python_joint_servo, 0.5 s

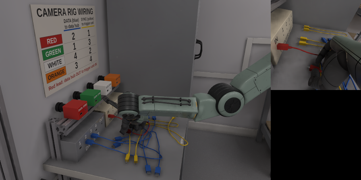R joints -42 48 49 -44 -107 132, 681 311 12, 39 -5 -92, -5 -100 3, 8, tips 22 37 128, 24 76 131, 8 52 90, -13 49 80. Torso joints 544. Camera 197 963 512, 53 -77 -36, -83 -56 0
arm.servo_j([-0.728, 0.831, 0.853, -0.770, -1.867, 2.310])
arm.gripper.move(0.008)
arm.move_thumb(0.022, 0.037, 0.128)
arm.move_index(0.024, 0.076, 0.131)
arm.move_middle(0.008, 0.052, 0.090)
arm.move_ring(-0.013, 0.049, 0.080)
torso.move(0.544)

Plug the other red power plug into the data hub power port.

arm.servo_j([-0.731, 0.820, 0.839, -0.764, -1.851, 2.332])
arm.move_thumb(0.022, 0.036, 0.129)
arm.move_index(0.024, 0.076, 0.130)
